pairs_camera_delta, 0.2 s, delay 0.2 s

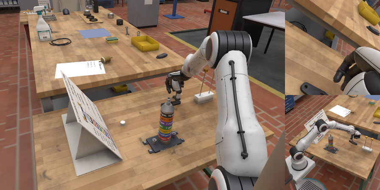R 171 8 1215, -2 84 54, -31 -52 80, 25, tips 23 34 155, 23 99 156, 9 62 105, -14 57 93, -30 56 84. Base. Camera 725, 3 -84 -55

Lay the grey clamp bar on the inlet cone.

position x=-2 y=+22 z=+16 rotation rx=+0.5 ry=+0.1 rz=+0.1 grip=+1 thumb thumb_x=+0 thumb_y=+0 thumb_z=+0 index index_x=+0 index_y=+0 index_z=+0 middle middle_x=+0 middle_y=+0 middle_z=+0 ring ring_x=+0 ring_y=+0 ring_z=+1 little little_x=+0 little_y=+0 little_z=+2
